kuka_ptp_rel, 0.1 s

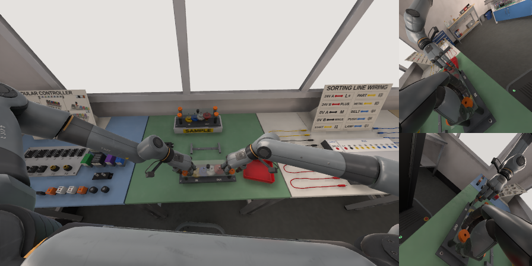R joints 41 74 -70 126 93 -43 -51, 389 -137 901, 1 -1 -100, -14 99 -1, 31, tips 18 22 124, 26 70 125, 6 70 124, -13 42 58. L joints 85 66 -132 118 -22 6 79, 367 89 902, 2 0 -100, -3 100 0, 20, tips 17 -29 124, 25 -66 125, 6 -65 124, -13 -40 61. Torso joints 756. Base. Camera 125 5 1505, 62 4 -78, 6 -100 0

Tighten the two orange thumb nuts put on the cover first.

R: PTP_REL {A1 2.18, A2 -3.53, A3 -0.09, A4 -3.36, A5 2.60, A6 -8.01, A7 -9.87}
R: GRIP(32.2)
R: SET_ring({ring_x 0.1, ring_y -0.5, ring_z 1.8})
L: PTP_REL {A1 0.80, A2 -3.10, A3 0.88, A4 -4.16, A5 -1.92, A6 8.83, A7 -5.17}
L: GRIP(5.7)
L: SET_ring({ring_x 0.0, ring_y -0.5, ring_z -1.6})
